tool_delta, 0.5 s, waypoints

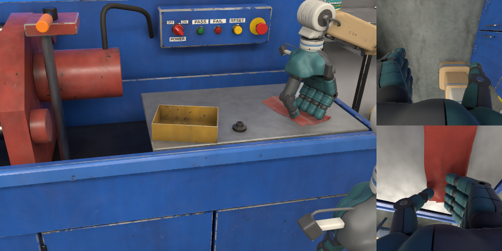R 335 462 998, 2 100 1, 88 -2 48, 28, tips 0 -28 179, 43 26 183, 14 26 183, -14 26 183, -43 26 183. L 244 448 350, 0 100 0, -20 0 98, 156, tips 0 97 180, 43 -93 183, 14 -93 183, -14 -93 183, -43 -93 183. Camera 495, 0 46 89, 100 -1 0

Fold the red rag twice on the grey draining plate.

R499499504500500500502t500498501i500500500m500500500r500500500l500500500 L500500500
